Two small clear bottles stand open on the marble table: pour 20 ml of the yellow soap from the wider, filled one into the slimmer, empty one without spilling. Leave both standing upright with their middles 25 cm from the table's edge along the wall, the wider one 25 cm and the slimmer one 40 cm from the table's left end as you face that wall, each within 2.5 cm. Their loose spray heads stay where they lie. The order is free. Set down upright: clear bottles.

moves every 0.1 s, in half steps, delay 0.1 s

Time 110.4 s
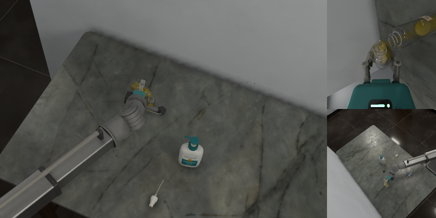C558 R500821469513543590479589461035e475800408

hold
hold
hold
hold
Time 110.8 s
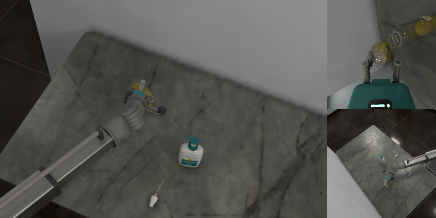C558 R500821469513543590479589461035e475800408

hold
hold
hold
hold
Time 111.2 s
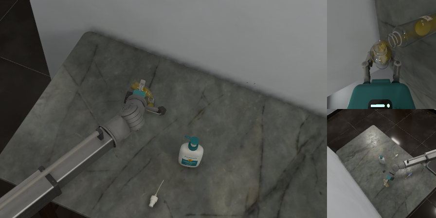C558 R500821469513543590479589461035e475800408

hold
hold
hold
hold
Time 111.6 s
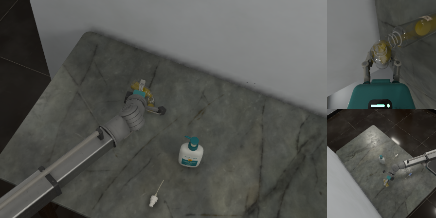C558 R500821469513543590479589461035e475800408

hold
hold
hold
hold
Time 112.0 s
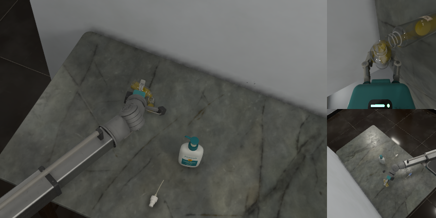C558 R500821469513543590479589461035e475800408

hold
hold
hold
hold
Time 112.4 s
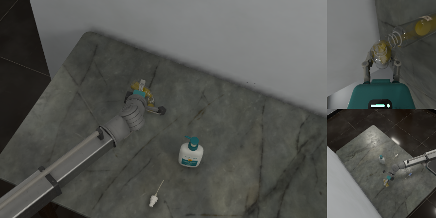C558 R500821469513543590479589461035e475800408

hold
hold
hold
hold
